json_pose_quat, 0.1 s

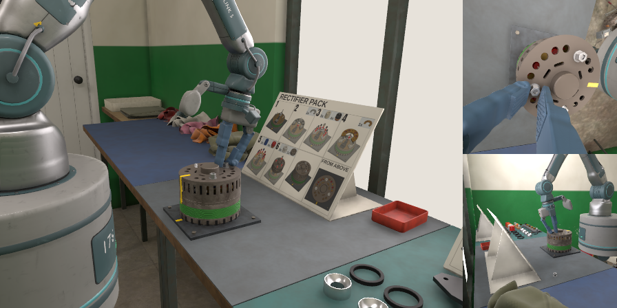R 398 241 132, -25 -7 -96, -94 -24 26, 17. Camera 328 -631 399, 10 96 -27, 99 -11 0
{"arm": {"position": [0.398, 0.241, 0.132], "rotation": [0.105, 0.782, -0.609, -0.081], "gripper": 0.017}}

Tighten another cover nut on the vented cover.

{"arm": {"position": [0.397, 0.240, 0.132], "rotation": [0.108, 0.816, -0.564, -0.071]}}
